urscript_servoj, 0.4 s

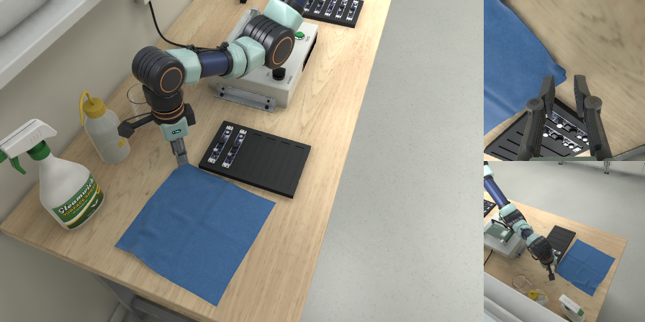R joints 50 40 74 2 -113 22, 362 -417 40, 4 2 -100, -94 -33 -4, 24. Torso joints 288. Base. Camera 875 -313 703, -59 4 -81, 9 100 -1
servoj([0.8731, 0.7015, 1.2883, 0.0423, -1.9765, 0.3798])
rq_move(192)
set_torso([0.288])
set_base([0.000, 0.000, 0.0000])

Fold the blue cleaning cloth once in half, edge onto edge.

servoj([0.8721, 0.6949, 1.2906, 0.0387, -1.9733, 0.3774])
set_base([0.000, 0.000, -0.0004])
